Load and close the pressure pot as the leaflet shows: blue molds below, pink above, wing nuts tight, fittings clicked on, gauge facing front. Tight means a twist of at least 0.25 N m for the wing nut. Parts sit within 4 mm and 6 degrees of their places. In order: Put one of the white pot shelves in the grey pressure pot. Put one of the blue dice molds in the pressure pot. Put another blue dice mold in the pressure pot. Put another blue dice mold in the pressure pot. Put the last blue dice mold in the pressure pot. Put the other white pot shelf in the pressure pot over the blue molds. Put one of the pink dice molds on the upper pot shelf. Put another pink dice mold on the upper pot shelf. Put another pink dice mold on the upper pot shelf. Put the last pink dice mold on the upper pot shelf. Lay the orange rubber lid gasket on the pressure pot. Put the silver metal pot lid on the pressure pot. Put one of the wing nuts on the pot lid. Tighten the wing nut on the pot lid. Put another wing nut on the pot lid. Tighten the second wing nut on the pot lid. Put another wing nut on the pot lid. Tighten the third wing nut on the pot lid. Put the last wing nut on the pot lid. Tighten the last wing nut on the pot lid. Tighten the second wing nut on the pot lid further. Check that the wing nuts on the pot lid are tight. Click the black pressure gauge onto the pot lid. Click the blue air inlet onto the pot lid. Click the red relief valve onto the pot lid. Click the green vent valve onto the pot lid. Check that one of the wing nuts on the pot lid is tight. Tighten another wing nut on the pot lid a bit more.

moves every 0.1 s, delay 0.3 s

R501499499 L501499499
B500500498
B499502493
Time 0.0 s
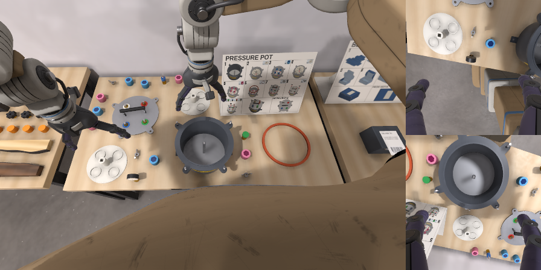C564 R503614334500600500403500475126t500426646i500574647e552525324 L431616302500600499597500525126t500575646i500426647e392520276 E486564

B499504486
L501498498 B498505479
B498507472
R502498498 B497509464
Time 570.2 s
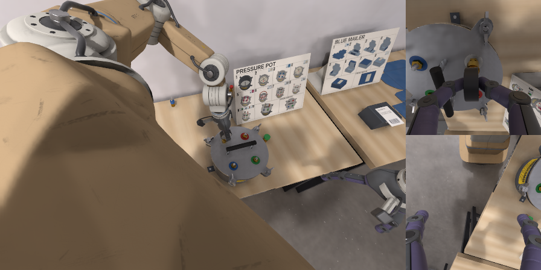C560 R596615269500600500443500582126t500426646i500574647e605534220 L527653340523597502475504597010t500512645i500485646e470556362 E555560

L500491498
L499492498
L499494498
hold
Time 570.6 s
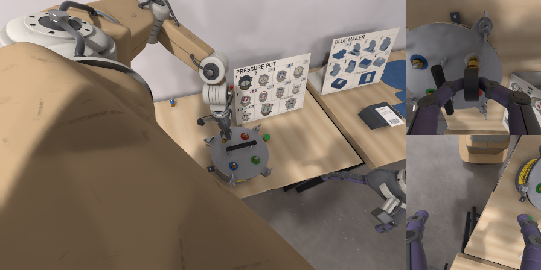C560 R596615269500600500443500582126t500426646i500574647e605534220 L527651340523597502475504597010t500512645i500485646e470555363 E555560

L500498499
hold
hold
hold
L500500498
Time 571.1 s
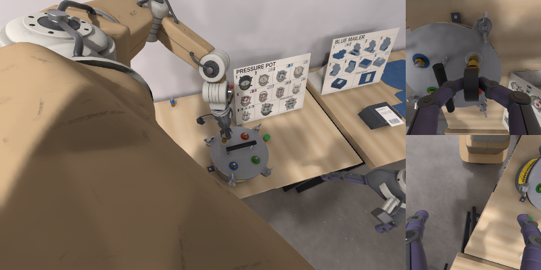C560 R596615269500600500443500582126t500426646i500574647e605534220 L527650341523597502475504597010t500512645i500485646e470554363 E555560

L500501498
L499503498
L499504498
L499504498
L499504498
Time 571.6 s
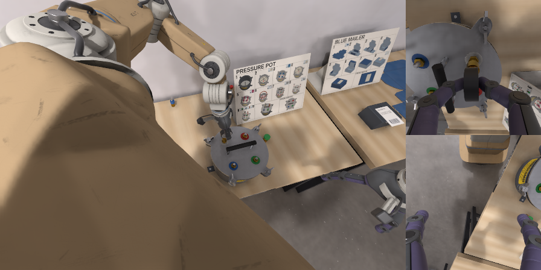C560 R596615269500600500443500582126t500426646i500574647e605534220 L527651341523597502475504597010t500512645i500485646e470555363 E555560

L500504499
L500504499
L500503499
L499502499
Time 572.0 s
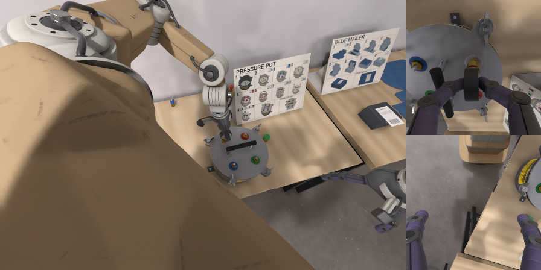C560 R596615269500600500443500582126t500426646i500574647e605534220 L527654340523597502475504597010t500512645i500485646e470556362 E555560

L499503498e504500500
hold
L499503498
hold
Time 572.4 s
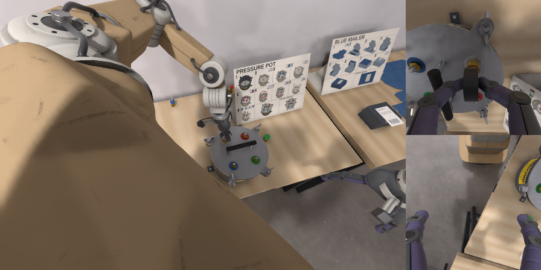C560 R596615270500600500443500582126t500426646i500574647e605534220 L527655341523597502475504597010t500512645i500485646e471557362 E555560

hold
L499500499
L499498499
L500497499
L499495499
hold
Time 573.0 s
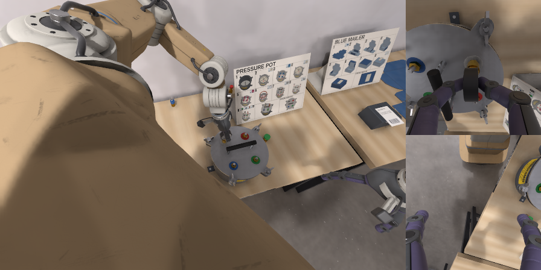C560 R596615270500600500443500582126t500426646i500574647e605534220 L527655341523597502475504597010t500512645i500485646e471556362 E555560

hold
Lt500478488i500535479
Lt500492497i500513495
Lt500501500i500499500
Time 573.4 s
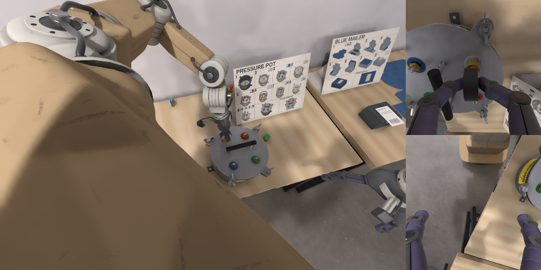C560 R596615269500600500443500582126t500426646i500574647e605533220 L527655340523597502475504597010t500512645i500485646e471556362 E555560

Lt500503500i500497500
L500497498t500505500i500496500
L500498498t500517500i500486500
Lt500515500i500486500
Li500491500
